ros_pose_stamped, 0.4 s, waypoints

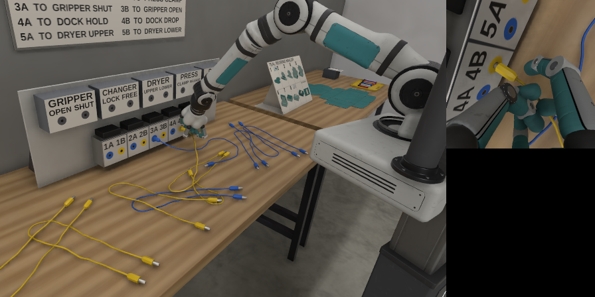R 786 192 64, 56 -10 -82, -80 19 -57, 35, tips 0 29 98, 20 -6 146, 16 22 108, -12 17 147, 14 5 119. Base. Camera -252 791 593, 71 -54 -45, -57 -82 9
pose: {position: {x: 0.7857, y: 0.1917, z: 0.0644}, orientation: {x: -0.595, y: 0.747, z: -0.221, w: 0.198}}
gripper: {position: 0.0348}
thumb: {thumb_x: 0.0000, thumb_y: 0.0287, thumb_z: 0.0984}
index: {index_x: 0.0198, index_y: -0.0062, index_z: 0.1464}
middle: {middle_x: 0.0156, middle_y: 0.0221, middle_z: 0.1080}
ring: {ring_x: -0.0120, ring_y: 0.0166, ring_z: 0.1468}
little: {little_x: 0.0143, little_y: 0.0047, little_z: 0.1187}
base: {forward: 0.0000, left: 0.0000, turn_left: 0.000}

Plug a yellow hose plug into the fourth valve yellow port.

pose: {position: {x: 0.7856, y: 0.1917, z: 0.0645}, orientation: {x: -0.595, y: 0.747, z: -0.221, w: 0.197}}
gripper: {position: 0.0246}
thumb: {thumb_x: 0.0000, thumb_y: 0.0279, thumb_z: 0.1004}
index: {index_x: 0.0054, index_y: -0.0019, index_z: 0.1419}
middle: {middle_x: 0.0156, middle_y: 0.0222, middle_z: 0.1082}
ring: {ring_x: -0.0029, ring_y: 0.0038, ring_z: 0.1417}
little: {little_x: 0.0156, little_y: 0.0054, little_z: 0.1164}
base: {forward: 0.0001, left: 0.0000, turn_left: 0.000}
